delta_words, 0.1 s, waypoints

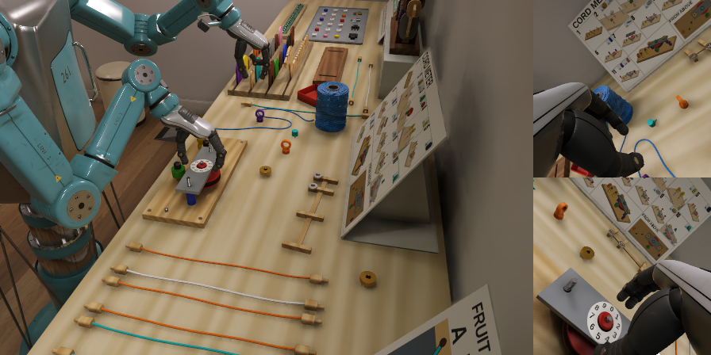R -155 562 832, 0 100 -3, 97 0 -23, 61, tips 15 9 124, 21 85 126, 4 85 125. L -38 469 1100, 0 100 0, -99 0 12, 17, tips 15 -25 124, 15 -69 126, 7 -44 74. Base. Camera 643, -1 59 81, 100 1 0

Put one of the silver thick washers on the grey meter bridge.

R right 1 up 21 near 1 tipaway 1 open 1t500500500i500499500m500500500 L right 0 cw 1 close 1t500499500i500500500m500500500 B500500500
